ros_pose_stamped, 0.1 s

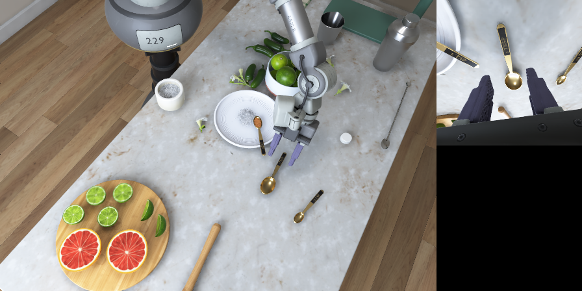R 658 258 66, 33 -30 -89, 67 74 0, 48. Camera 997 1 839, -46 11 -88, 22 98 1
pose: {position: {x: 0.6578, y: 0.2581, z: 0.0664}, orientation: {x: 0.348, y: 0.908, z: -0.083, w: 0.216}}
gripper: {position: 0.0478}

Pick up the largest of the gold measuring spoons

pose: {position: {x: 0.6589, y: 0.2589, z: 0.0599}, orientation: {x: 0.348, y: 0.908, z: -0.083, w: 0.216}}
gripper: {position: 0.0318}
